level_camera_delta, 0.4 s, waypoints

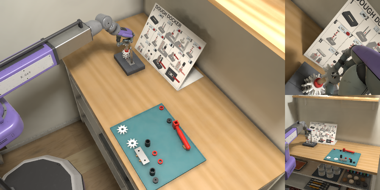R -89 1038 1204, 5 100 -2, 86 -3 50, 15, tips 17 23 104, 17 72 105, 6 34 78, -8 30 71, -18 31 63. Base. Camera 1172, 0 78 63, 100 0 0

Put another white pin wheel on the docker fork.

R500508500500500500485t500502499i500497499m500500500r500500498l501500501
